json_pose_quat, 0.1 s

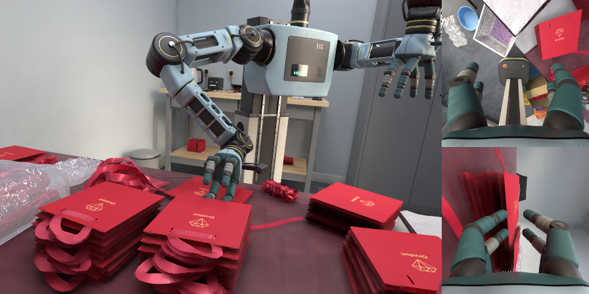R 417 -500 830, 73 -66 -17, 13 -12 98, 24, tips 19 -20 131, 19 20 131, -19 20 131, -19 -20 131. L 475 -14 1038, 0 0 -100, 0 -100 0, 112, tips 19 66 131, 19 -66 131, -19 -66 131, -19 66 131. Camera 893 -769 1057, -84 48 -25, 48 87 6
{"right": {"position": [0.417, -0.500, 0.830], "rotation": [0.587, 0.700, 0.311, 0.262], "gripper": 0.024, "thumb": [0.019, -0.020, 0.131], "index": [0.019, 0.020, 0.131], "middle": [-0.019, 0.020, 0.131], "ring": [-0.019, -0.020, 0.131]}, "left": {"position": [0.475, -0.014, 1.038], "rotation": [0.001, -1.000, 0.000, 0.001], "gripper": 0.112, "thumb": [0.019, 0.066, 0.131], "index": [0.019, -0.066, 0.131], "middle": [-0.019, -0.066, 0.131], "ring": [-0.019, 0.066, 0.131]}}

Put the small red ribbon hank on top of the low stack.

{"right": {"position": [0.423, -0.506, 0.831]}}
